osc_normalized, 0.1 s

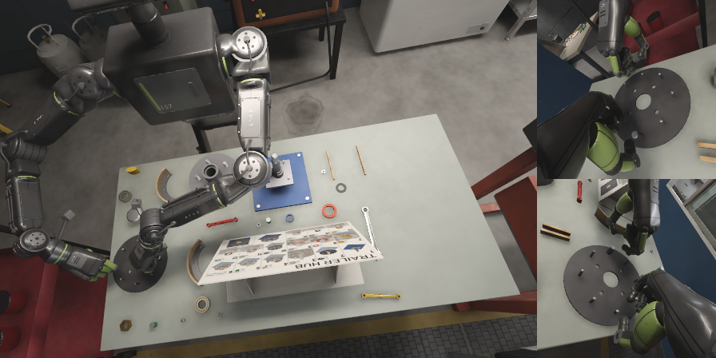R 472 -351 894, 2 -1 -100, 51 86 0, 13, tips 17 27 107, 17 67 108, 6 43 75, -10 40 66, -21 39 60. L 472 -197 898, 1 1 -100, -52 85 0, 18, tips 17 -24 106, 17 -70 108, 6 -43 75, -10 -40 66, -21 -39 60. Base. Camera 653 248 1761, -41 -5 -91, 13 99 -11

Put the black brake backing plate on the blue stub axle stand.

[0.003, 0.005, -0.023, 0.001, 0.001, 0.007, 0.74, 0.000, 0.000, 0.000, 0.000, 0.000, 0.000, 0.000, 0.000, 0.000, 0.000, 0.000, 0.000, 0.000, 0.000, 0.000, 0.004, 0.003, -0.029, -0.006, 0.000, 0.006, 0.62, 0.000, 0.000, 0.000, 0.000, 0.000, 0.000, 0.000, 0.000, 0.000, 0.000, 0.000, 0.000, 0.000, 0.000, 0.000, 0.000, 0.000, 0.000]
